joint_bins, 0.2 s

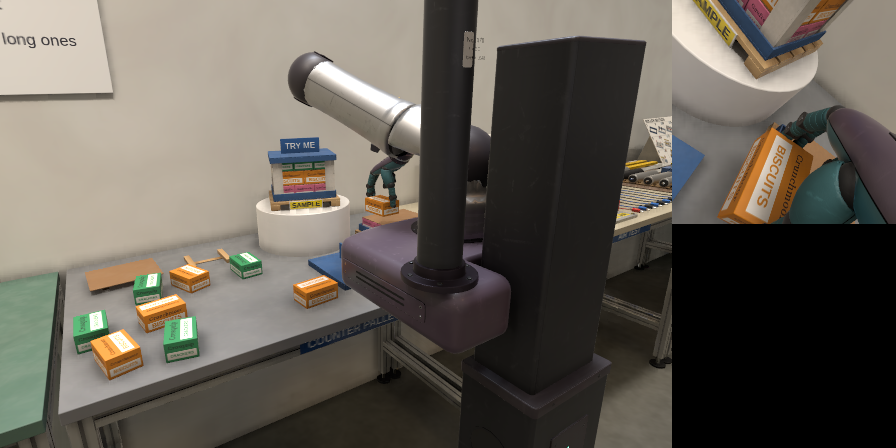R joints -14 67 -73 99 -71 -68 87, 558 -229 984, 0 0 -100, 100 1 0, 82, tips 15 -2 125, 24 95 126, 7 96 125, -10 42 56, -22 41 52. Torso joints 757. Base. Camera -392 490 1275, 82 -49 -29, -52 -86 -3

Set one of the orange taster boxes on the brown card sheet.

142 138 132 97 126 133 147 179 128 128 128 128 128 128 128 128 128 128 128 128 128 128 128 128 128 128 128
